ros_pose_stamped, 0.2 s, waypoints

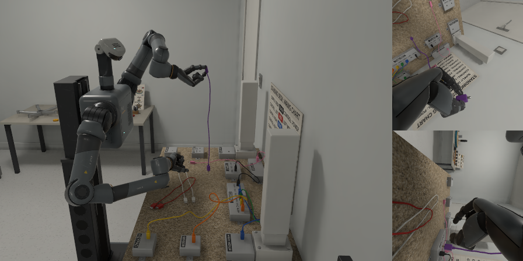R 399 -19 122, 74 42 -53, -37 91 20, 11, tips 17 27 123, 25 66 125, 6 44 75, -13 40 66. L 495 63 583, 91 18 37, -33 -23 92, 4, tips 17 -31 124, 24 -58 125, 6 -45 64, -14 -43 56. Base. Camera 497 -1399 808, -3 94 -34, 100 3 0
right_pose: {position: {x: 0.3987, y: -0.0189, z: 0.1221}, orientation: {x: -0.118, y: 0.867, z: 0.179, w: 0.449}}
right_gripper: {position: 0.0112}
right_thumb: {thumb_x: 0.0166, thumb_y: 0.0272, thumb_z: 0.1233}
right_index: {index_x: 0.0252, index_y: 0.0658, index_z: 0.1252}
right_middle: {middle_x: 0.0056, middle_y: 0.0440, middle_z: 0.0750}
right_ring: {ring_x: -0.0131, ring_y: 0.0405, ring_z: 0.0663}
left_pose: {position: {x: 0.4954, y: 0.0626, z: 0.5826}, orientation: {x: 0.388, y: 0.404, z: 0.680, w: 0.473}}
left_gripper: {position: 0.0037}
left_thumb: {thumb_x: 0.0172, thumb_y: -0.0313, thumb_z: 0.1235}
left_index: {index_x: 0.0245, index_y: -0.0579, index_z: 0.1248}
left_middle: {middle_x: 0.0056, middle_y: -0.0450, middle_z: 0.0636}
left_ring: {ring_x: -0.0136, ring_y: -0.0431, ring_z: 0.0563}
base: {forward: 0.0000, left: 0.0000, turn_left: 0.000}

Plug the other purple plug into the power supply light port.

right_pose: {position: {x: 0.3987, y: -0.0185, z: 0.1223}, orientation: {x: -0.118, y: 0.867, z: 0.179, w: 0.449}}
right_gripper: {position: 0.0119}
right_thumb: {thumb_x: 0.0167, thumb_y: 0.0273, thumb_z: 0.1234}
right_index: {index_x: 0.0251, index_y: 0.0658, index_z: 0.1252}
right_middle: {middle_x: 0.0056, middle_y: 0.0440, middle_z: 0.0751}
right_ring: {ring_x: -0.0133, ring_y: 0.0406, ring_z: 0.0658}
left_pose: {position: {x: 0.4958, y: 0.0635, z: 0.5823}, orientation: {x: 0.388, y: 0.404, z: 0.680, w: 0.473}}
left_gripper: {position: 0.0000}
left_thumb: {thumb_x: 0.0195, thumb_y: -0.0408, thumb_z: 0.1209}
left_index: {index_x: 0.0234, index_y: -0.0480, index_z: 0.1213}
left_middle: {middle_x: 0.0056, middle_y: -0.0451, middle_z: 0.0636}
left_ring: {ring_x: -0.0135, ring_y: -0.0428, ring_z: 0.0563}
base: {forward: 0.0000, left: -0.0001, turn_left: 0.000}
